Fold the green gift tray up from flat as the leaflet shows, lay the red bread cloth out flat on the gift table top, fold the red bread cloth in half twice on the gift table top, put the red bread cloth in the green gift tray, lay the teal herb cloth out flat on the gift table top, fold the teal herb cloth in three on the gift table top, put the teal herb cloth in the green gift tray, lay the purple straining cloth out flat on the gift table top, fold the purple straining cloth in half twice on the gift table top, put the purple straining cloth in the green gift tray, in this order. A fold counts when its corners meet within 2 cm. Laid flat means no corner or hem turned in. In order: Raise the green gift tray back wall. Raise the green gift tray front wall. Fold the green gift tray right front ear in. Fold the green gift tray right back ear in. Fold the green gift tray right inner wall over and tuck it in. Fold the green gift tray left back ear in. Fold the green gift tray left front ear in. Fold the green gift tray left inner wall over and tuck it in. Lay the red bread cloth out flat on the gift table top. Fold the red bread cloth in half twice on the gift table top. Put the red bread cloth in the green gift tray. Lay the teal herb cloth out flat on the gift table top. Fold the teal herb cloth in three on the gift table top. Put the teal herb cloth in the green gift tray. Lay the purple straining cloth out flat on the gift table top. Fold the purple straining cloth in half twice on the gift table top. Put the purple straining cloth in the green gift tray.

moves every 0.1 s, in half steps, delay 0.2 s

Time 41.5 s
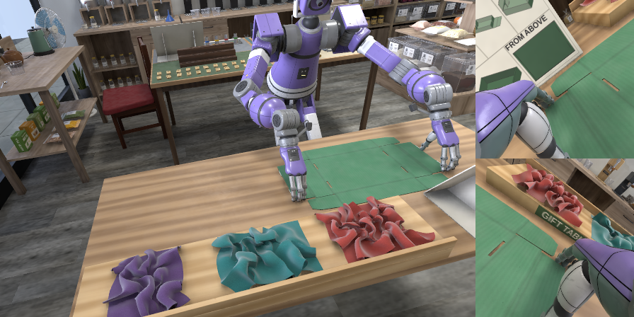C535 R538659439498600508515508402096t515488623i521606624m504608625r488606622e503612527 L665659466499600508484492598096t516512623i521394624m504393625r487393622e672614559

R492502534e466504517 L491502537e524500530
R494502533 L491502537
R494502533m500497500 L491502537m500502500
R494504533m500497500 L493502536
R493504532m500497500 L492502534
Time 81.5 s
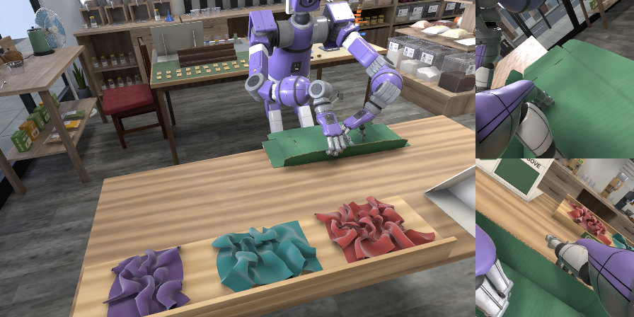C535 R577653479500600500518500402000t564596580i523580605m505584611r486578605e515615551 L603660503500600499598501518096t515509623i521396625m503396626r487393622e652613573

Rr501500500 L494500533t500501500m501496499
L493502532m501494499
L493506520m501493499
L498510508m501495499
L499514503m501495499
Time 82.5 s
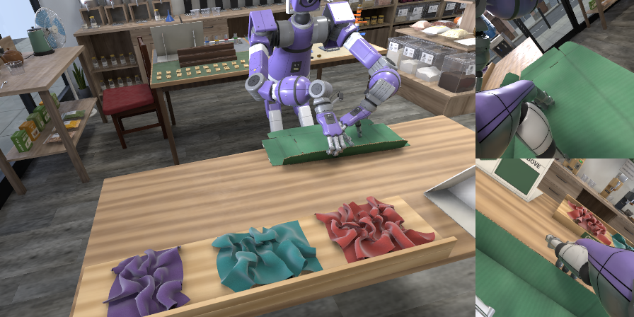C535 R577653480500600500518500402000t564596580i523580605m505584611r487578606e515615551 L602660510500600499598501518096t515512623i521396625m504396624r487393622e657615578

hold
Rr500500501 Lm500492501
Lm500492501
R496506505 Lt501500500m500491501
R490514515500502500500 L497522502
R486516524r500500499 Lm500490501
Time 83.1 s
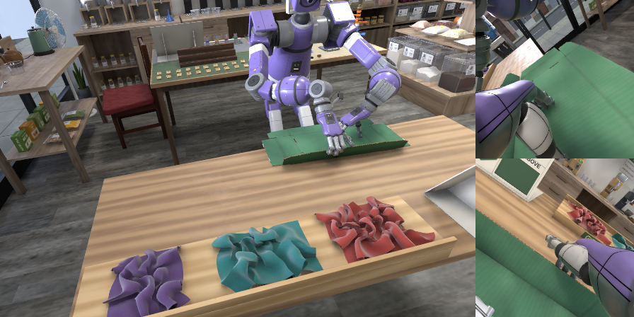C535 R577653480500600500518500402000t564596580i523580605m505584611r487579606e515615551 L602660510498600498598502518096t515512623i521396625m504396625r487393622e657616578

R489510529r500499499
R494506529
R495504528e481504506 Lm499493500
R495508528 Lm499494500
R493510525i499499499 Lt499500500
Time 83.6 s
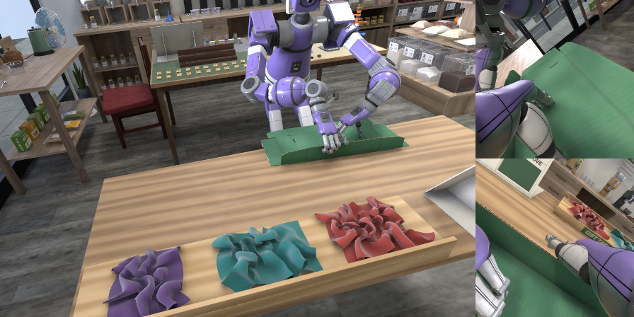C535 R575655487500600500517500401000t564596580i523581605m505584611r487580606e510619554 L602660510498600498598502517096t516512623i521396625m505392626r487393622e657616578

R496512521r500497500 Lm499495500
R497512518i499498499
R496514516 Lm498496500
R496514514i500498500r500496499
R497512511r500495499 Lt500499499m498497499
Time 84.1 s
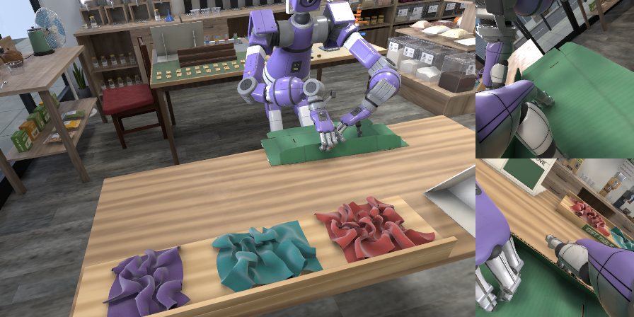C535 R574656493500600500517500401000t564596580i522581604m505585611r487580606e506620556 L602660510498600498598502517096t515512623i521396625m505391626r487393622e657616579

Ri501498500 Lt500499500
Lt500498500m498498500
R498506501m500498500 L498520501t500496501i500498499m498499501
Rr500496500 Lt501494501
Rm500498501 Li500497499m498501502
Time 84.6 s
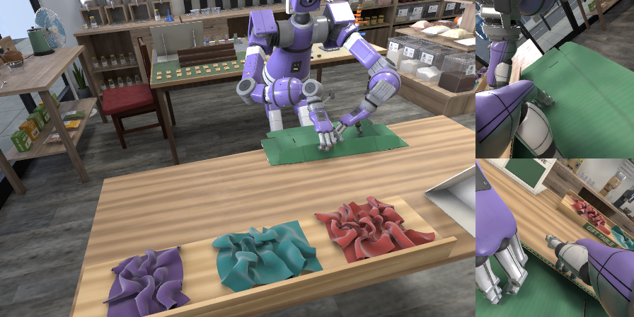C535 R574657494500600500517500401000t564596580i523580604m505585611r487579605e505621557 L602661510498600498599502517096t515512622i521396625m504390624r487393622e657616578

Ri500499501 Lt501496501
R502500492i500500501 Li500496498m499503502
R504492479m500498500 Li500499499
R504488468i500501500 Lm499504502
R506488462r501498500
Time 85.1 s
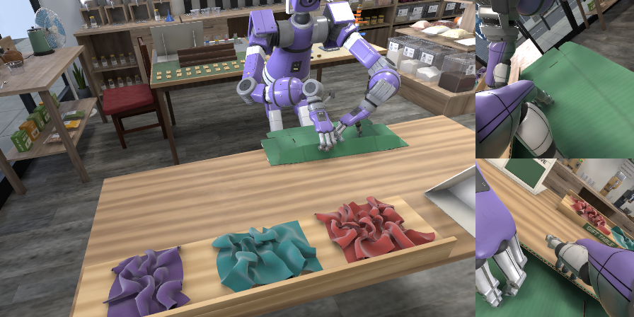C535 R574657493500600500517500401000t564596580i523579605m505584612r486577606e505621556 L602660510499600498599502517096t515510623i521395624m504390624r487393622e657616578

R508494461m500501500 Lm499504503
R508498458 Lm499505503
R506492462 Li500495499
R506484471r500501500 Li500496499m499505502
R503484482 Lm499506502
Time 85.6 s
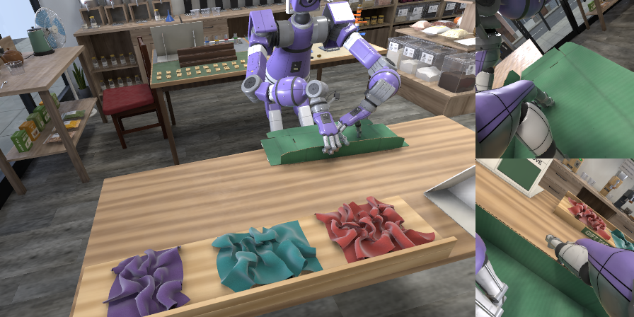C535 R575655485500600501517501401000t564596580i523580605m505584611r487576605e511618553 L602660510498600498599502517096t516509623i521398625m504391625r487393622e657616578

hold
R500500496r500501500
Rr500501500 Lm499507502
Lt500498501
hold
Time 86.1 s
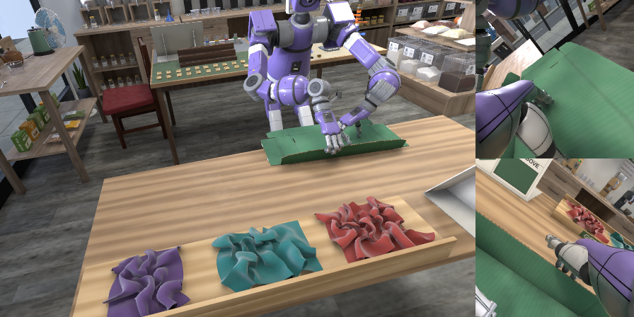C535 R576652481500600500517500401000t564596580i523580605m505584611r487577606e513616551 L601660510498600498599502517096t516509623i521394624m504392625r487393622e657616578

Lm499507502
R500504496
Lt500498500m499508502
Lt500499500
Lm500508502
Lt500498500
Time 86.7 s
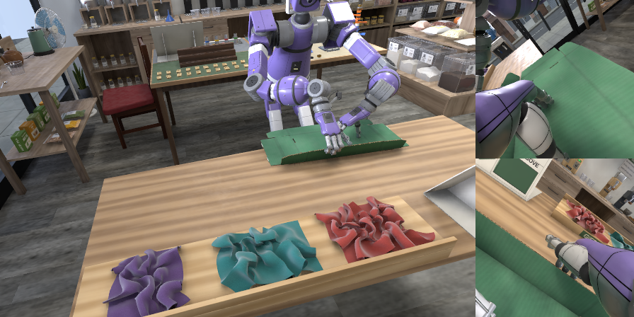C535 R576652481500600500517500401000t564596580i523580605m505584611r487578606e513616551 L601660510498600498599502517096t516509623i521394624m504392625r487393622e657616578

hold
Lm500508502
Lt500498501m500509503
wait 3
Lt500498500m500509502
Lm500510502
Lt500499499
Lt500498500
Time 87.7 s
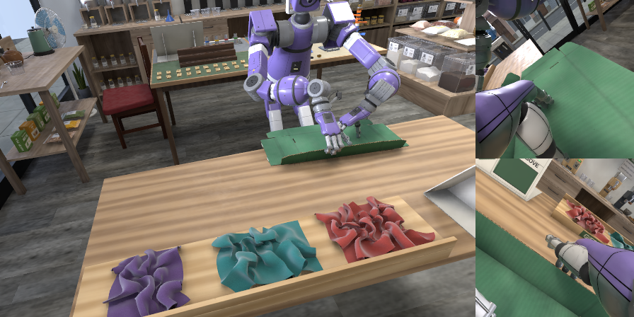C535 R576652481500600500517500401000t564596580i523580605m505584611r487578606e513616551 L601660510498600498599502517096t516509623i521394624m504393625r487393622e657616578

hold
Lt500498501
hold
Lm500510503
hold
hold
hold
hold
Lm500511502
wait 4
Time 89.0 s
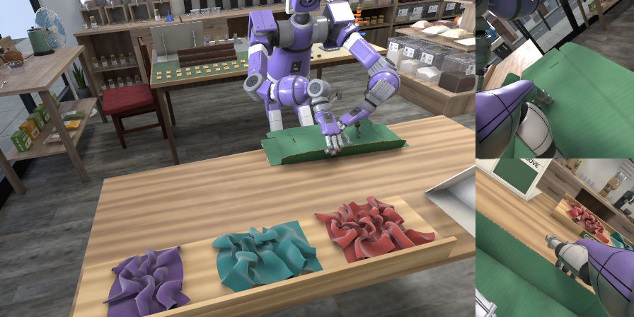C535 R576652481500600500517500401000t564596580i523580605m505584611r487578606e513616551 L601660510498600498599502517096t516509623i521394624m504393625r487393622e657616578

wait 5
R504500479
R505496460
R498472460
R489450469e502464483
R488462484
R494486494
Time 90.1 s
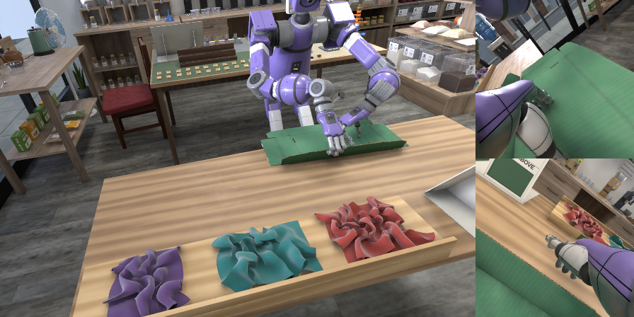C535 R576648474500600500517500401000t564596580i523580605m505584611r487578606e517612549 L601660510498600498599502517096t516509623i521394624m504393625r487393622e657616578

hold
hold
hold
Lm500511503
hold
hold
hold
hold
hold
hold
hold
hold
hold
hold
hold
hold
hold
Lm500512502
hold
hold
hold
hold
hold
Lm500511502
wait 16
Lm500511503
hold
hold
hold
hold
hold
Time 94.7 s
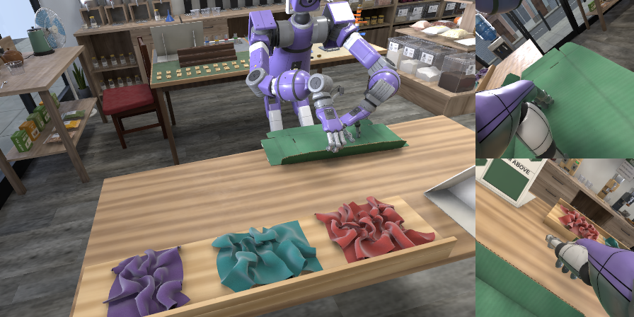C535 R575645473500600500517500401000t564596580i523580605m505584611r487578606e516609548 L601660510498600498599502517096t516509623i521394624m504394625r487393622e657616578

hold
Lm501512502
hold
hold
hold
hold
Lt499498500
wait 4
R500524512500502500500 Lm500511503
R499546526500504500500
R496556532500504500500 Lt500498501
R496550532500504500500
R496526532
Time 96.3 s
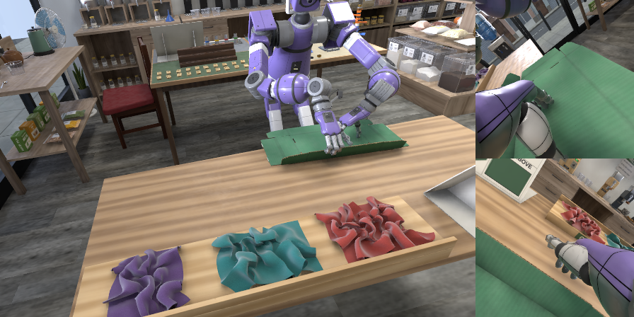C535 R575650477500600500515500401000t564596580i523580605m505584611r487578606e515612550 L601660510498600498598502517096t515508623i521394624m504393625r487393622e657616578

R497500534
R495492535 Lm500511502
R496496537 Lt500499500
R493502536
R492508534
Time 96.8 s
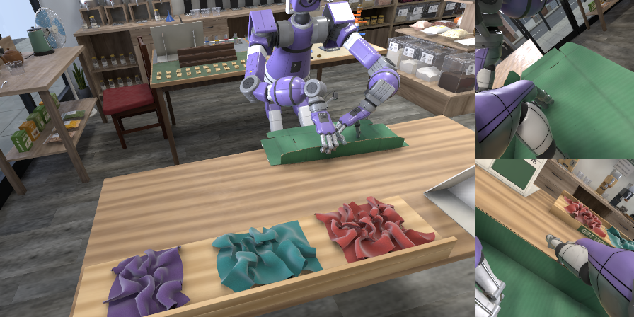C535 R573654486500600500514500401000t564596580i523581605m505584611r487580606e509618554 L601660510498600498599502517096t515508623i521394624m504394625r487393622e657616578

R490512531r499497500
R487518526i500499499e478506510
R487520521r499496499
R486524520r500495499
R488524516
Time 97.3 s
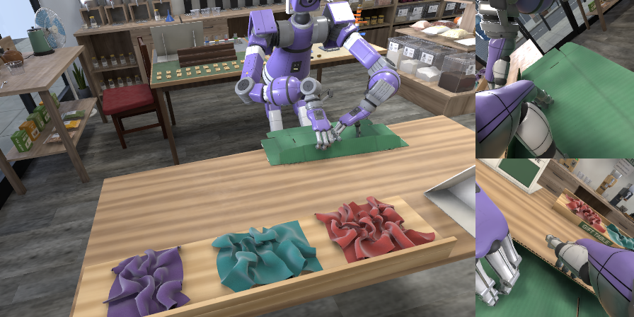C535 R571656494500600499514499401000t564596580i523580605m505585611r486581606e503621557 L601660510498600498599502517096t515508623i521394624m504394625r487393622e657616578

R486528512m500497500
R490530510i500500501r500495500 Lm498511501
R491534512m499496500 Lm498512501
R491536512 Lm498512502
R491538512i499500501m499495501
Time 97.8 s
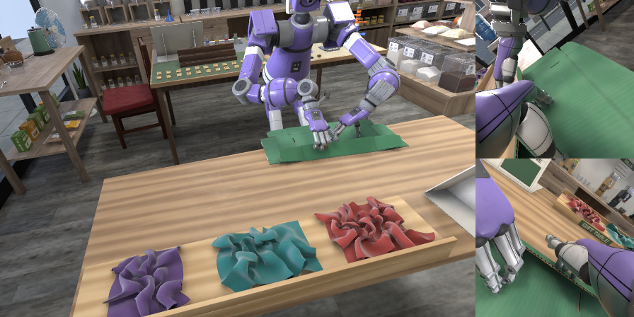C535 R570658497501600497515497401000t564596580i523580604m505587610r487580605e500622559 L601660511498600498599502517096t515508623i521394624m505393625r487393622e657616578

Rr500494501 Lt501499501m498512503
R491536512m499494501
Rm499493502r500494501
Ri500499501 Lt501499500m498512503
Rm499492502 Lt501500499
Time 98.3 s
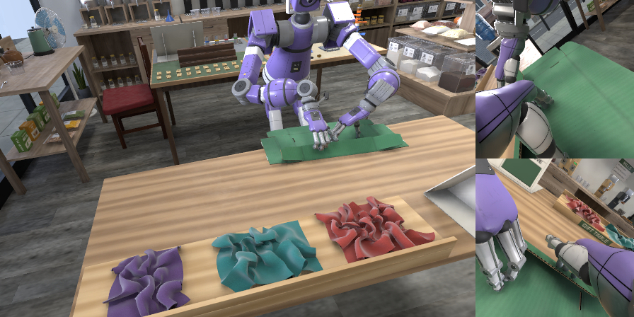C535 R569658497501600496515496401000t564596580i523581605m505587610r487580605e499623560 L601660511499600499599502516096t515508624i521394624m505393625r487393622e657616578

Rr500493501 Lm497512503
Rm499491502 Lt502500500
R491530508 Lt502499501
R492520502m499491502r500493501
R493510492m499490502
R495500482m499491501 Lt502499500
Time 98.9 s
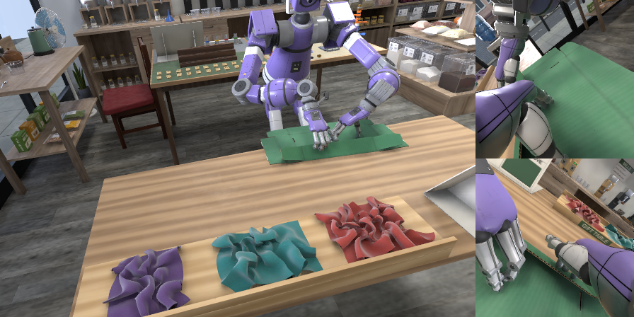C535 R569658497501600496516496401000t564596580i523581605m505586611r487579606e499623560 L601660511498600499599502516096t515508623i521394624m504394625r487393622e657616578

R497492474i500500499
R502488462r500499499
R505486453m499498500r500501499
R507492452m500502499r500502500 Lt501500500
R508496449m501506499r500503500
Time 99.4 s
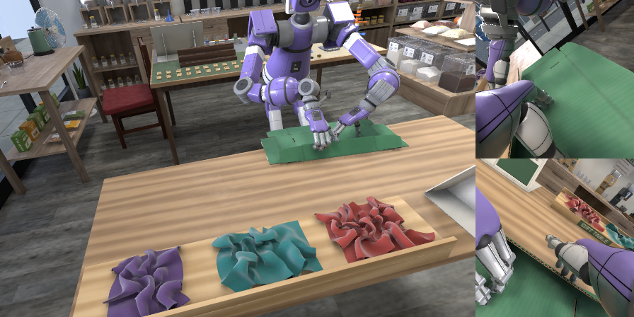C535 R569655492500600499514499401000t564596580i523580605m504578612r487573606e503620557 L601660511498600498599502516096t516508623i521394624m504394625r487393622e657616578

R508498449m501506499
R506500458r500503500
R503500477m500502500
hold
Rr500501500 Lt501499500m497511502
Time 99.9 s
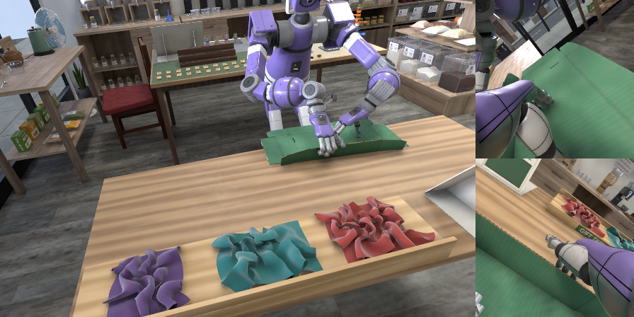C535 R571654480500600501514500401000t564596580i523580605m505583611r487577606e510616552 L601660511498600499599502516096t516508623i521394624m504394625r487393622e657616578

hold
Lt501500500
hold
hold
hold
Lt500499500
Lm498510502
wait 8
Lm498509502
hold
hold
hold
hold
hold
hold
Lm498509503
hold
hold
Lt499500500
hold
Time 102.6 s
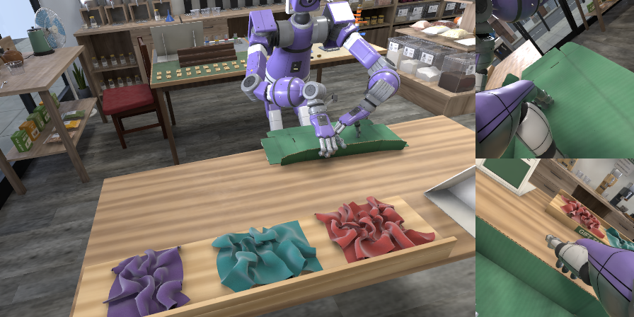C535 R571654479500600500514500401000t564596580i523580605m505584611r487578606e511616552 L601660511498600499599502516096t516508623i521394624m504393625r487393622e657616578

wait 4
Lm497509502
hold
hold
hold
R496480498e493486492
R494458497
R491448496
R491452500 Lm498509502
R488464519
R484478541
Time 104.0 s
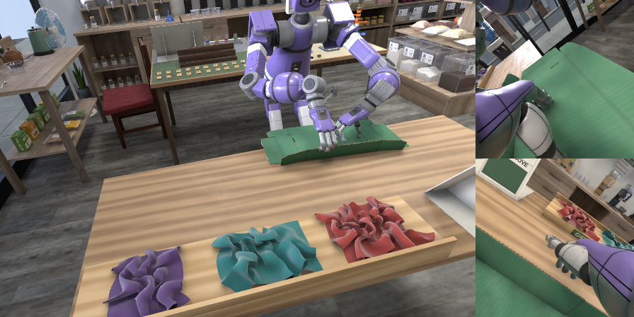C535 R570646479500600500514500401000t564596580i523580605m505584611r487578606e509613551 L601660511498600499599502516096t515508623i521394624m504394625r487393622e657616578

R483484551 Lt500499500
R485482550
R492490530
hold
hold
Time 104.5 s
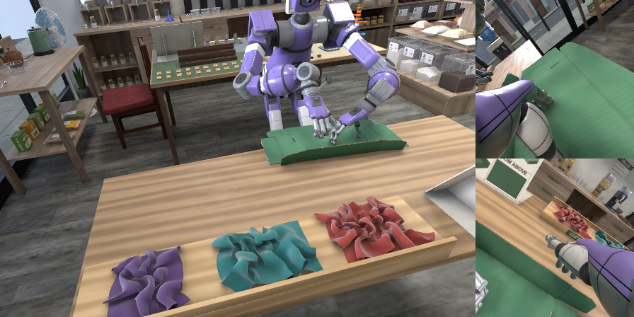C535 R566639489501600499514499401000t564596580i523580605m505584611r487578606e501613553 L601660511498600499599502516096t515509623i521394624m504394625r487393622e657616578

R501502497
hold
Rt502498501i500501502
Rt511480513i500506511m500503503r500501502
Rt507448532i499516519m500508508r500508508
Rt480421542i498519517m499514511r500518514
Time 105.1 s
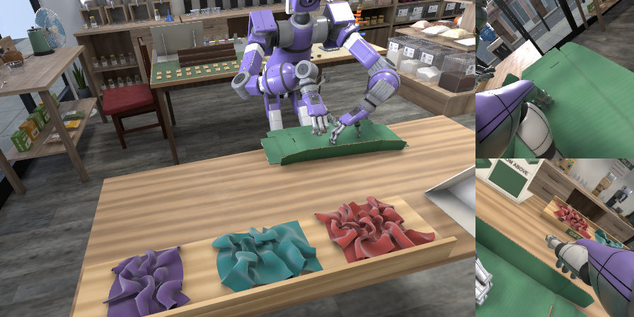C535 R565638491500600500514500401000t564595580i523580605m505584611r487578606e500613553 L601660511498600499599502516096t516509623i521394624m504394625r487393622e657616578

Rt443414530i498514508m499518510r501521512
Rr501516507
Rt465467499i500504499m500507502r501508502
Rm500502501r500505501
Rt495495498
